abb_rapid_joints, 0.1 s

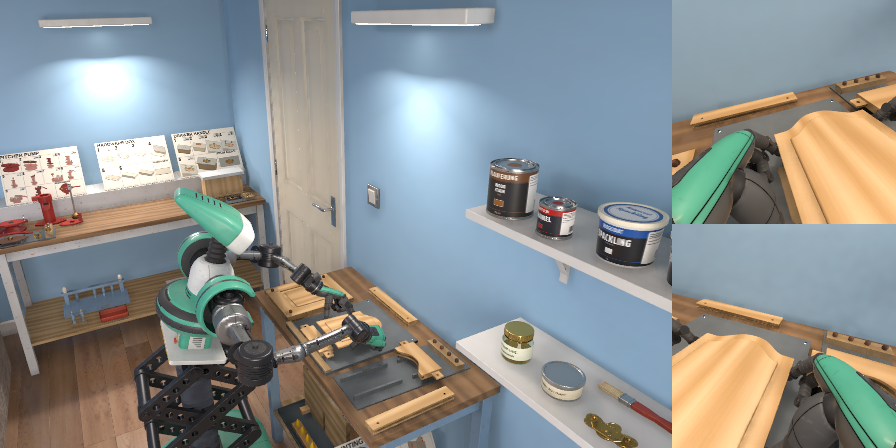R joints 99 94 -88 112 110 -43 14, 513 -327 51, -3 50 -87, 100 7 0, 64, tips 18 -8 123, 16 98 126, 6 43 75, -10 40 66, -21 39 60. L joints 87 17 -78 111 35 -79 105, 502 -146 50, 4 -50 -87, -100 -8 0, 64, tips 16 8 123, 16 -98 126, 6 -44 74, -10 -40 66, -22 -39 59. Torso joints 135. Base. Camera -137 -1642 1089, 36 85 -38, 92 -40 -2
T_ROB_R: MoveAbsJ [99.3,94.4,-87.9,111.9,109.5,-43.1,14.3], vmax, fine, tool0;
T_ROB_R: g_MoveTo 63.6;
T_ROB_R: Set_thumb [17.8,-8.1,123.0];
T_ROB_R: Set_index [15.5,97.8,125.7];
T_ROB_R: Set_middle [6.0,43.2,74.6];
T_ROB_R: Set_ring [-10.3,39.9,65.9];
T_ROB_R: Set_little [-21.3,39.1,59.6];
T_ROB_L: MoveAbsJ [87.0,16.9,-78.0,110.8,34.8,-78.7,105.1], vmax, fine, tool0;
T_ROB_L: g_MoveTo 64.4;
T_ROB_L: Set_thumb [16.2,8.4,123.0];
T_ROB_L: Set_index [15.8,-98.1,125.5];
T_ROB_L: Set_middle [5.9,-43.9,74.1];
T_ROB_L: Set_ring [-9.9,-40.4,66.4];
T_ROB_L: Set_little [-21.7,-39.3,59.4];
Set_torso [135.2];
Set_base [0.0,0.0,0.0];

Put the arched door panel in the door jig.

T_ROB_R: MoveAbsJ [99.3,94.2,-87.8,112.1,109.7,-43.2,14.0], vmax, fine, tool0;
T_ROB_R: g_MoveTo 63.2;
T_ROB_R: Set_thumb [18.8,-8.1,123.2];
T_ROB_R: Set_index [18.3,97.1,126.2];
T_ROB_R: Set_middle [6.0,43.2,74.5];
T_ROB_R: Set_ring [-10.4,40.0,65.8];
T_ROB_R: Set_little [-21.2,38.7,59.4];
T_ROB_L: MoveAbsJ [87.1,16.7,-78.1,110.6,35.0,-78.5,104.8], vmax, fine, tool0;
T_ROB_L: g_MoveTo 63.9;
T_ROB_L: Set_thumb [19.5,8.2,123.2];
T_ROB_L: Set_index [18.2,-98.0,125.8];
T_ROB_L: Set_middle [5.9,-43.9,74.0];
T_ROB_L: Set_ring [-9.9,-40.5,66.4];
T_ROB_L: Set_little [-21.5,-39.4,59.3];
Set_base [-0.2,6.2,0.1];
